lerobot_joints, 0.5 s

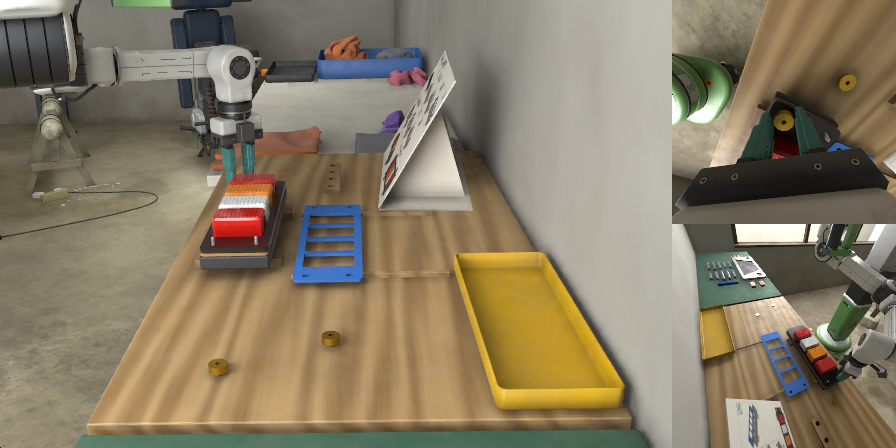R joints -122 77 91 76 -78 -86 87, 419 539 75, 0 0 -100, 66 75 0, 32. Torso joints 473. Base. Camera 937 -939 533, -20 92 -35, 98 20 -3
{"j1.pos": -122.3, "j2.pos": 76.8, "j3.pos": 90.8, "j4.pos": 76.4, "j5.pos": -77.5, "j6.pos": -86.2, "j7.pos": 86.5, "grip.pos": 34, "t1.pos": 472.9, "forward.pos": 0.0, "left.pos": 0.0, "turn_left.pos": 0.0}

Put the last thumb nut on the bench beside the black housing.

{"j1.pos": -122.3, "j2.pos": 78.6, "j3.pos": 93.2, "j4.pos": 76.5, "j5.pos": -79.8, "j6.pos": -84.1, "j7.pos": 153.4, "grip.pos": 33, "t1.pos": 473.1, "forward.pos": 0.1, "left.pos": -0.1, "turn_left.pos": 0.0}
